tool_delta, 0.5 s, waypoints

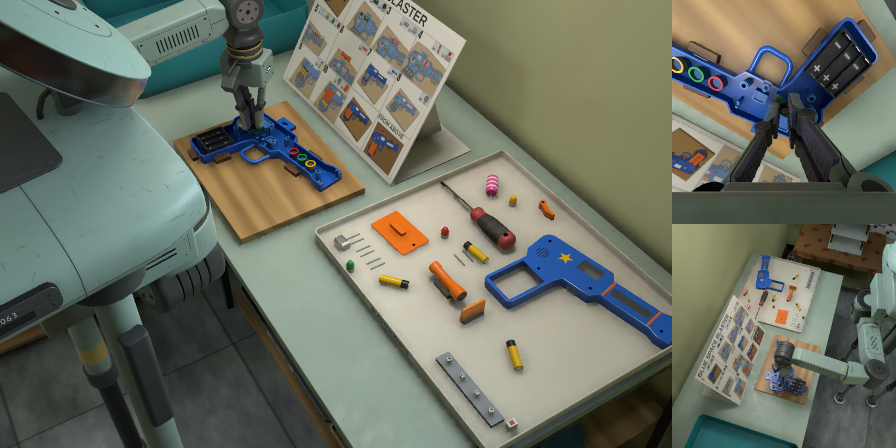R -183 930 1223, 0 100 0, -94 0 35, 9. Base. Camera 1004, -2 71 71, 100 3 0

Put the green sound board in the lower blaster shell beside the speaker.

R500499507499500500491
